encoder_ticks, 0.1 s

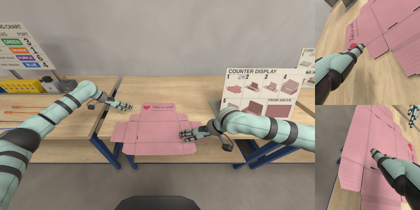R joints 53 75 -56 130 94 -70 23, 379 -192 901, -8 -18 -98, 46 87 -20, 25, tips 46 87 63, 23 121 82, 4 129 86. L joints 58 52 -41 71 120 -85 -27, 575 247 892, -4 4 -100, -33 94 5, 25, tips 46 -87 63, 23 -121 81, 4 -129 86. Torso joints 245. Base. Head 0 37. Camera 145 0 1374, 71 0 -70, 0 -100 0
2653,2900,1415,3523,3120,1254,2314,25,46,87,63,23,121,82,4,129,86,2707,2638,1578,2850,3410,1086,1744,25,46,-87,63,23,-121,81,4,-129,86,245,0,0,2048,2049,2471

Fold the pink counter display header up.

2574,2888,1421,3620,2967,1317,2398,25,47,87,63,23,120,82,4,128,86,2718,2552,1637,2666,3464,1081,1552,24,46,-88,63,23,-121,81,4,-128,86,245,0,0,2048,2049,2471
